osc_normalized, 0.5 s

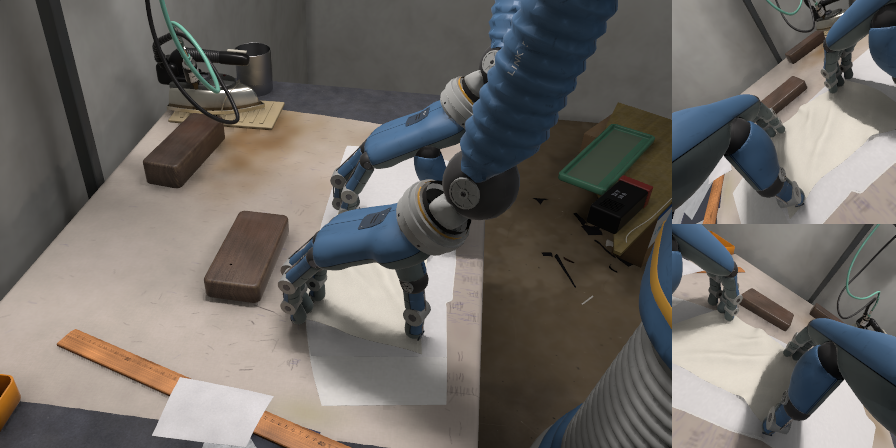R 614 -17 826, 2 2 -100, 100 -3 2, 142, tips 26 -10 197, 37 155 200, 7 160 199, -22 156 194. L 633 202 826, 1 -3 -100, -97 23 -2, 133, tips 27 4 198, 37 -152 200, 7 -158 200, -22 -154 194. Camera 532 898 1497, 16 -79 -60, -98 -19 0

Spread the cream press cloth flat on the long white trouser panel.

[0.019, -0.020, -0.002, 0.000, 0.000, 0.000, -0.52, 0.001, 0.102, 0.021, 0.000, -0.047, 0.007, 0.003, -0.072, 0.009, 0.000, -0.034, 0.000, -0.012, 0.020, 0.002, 0.000, 0.000, 0.000, -0.43, 0.007, -0.127, 0.010, 0.000, 0.055, 0.007, -0.001, 0.051, 0.000, 0.000, 0.027, 0.000]
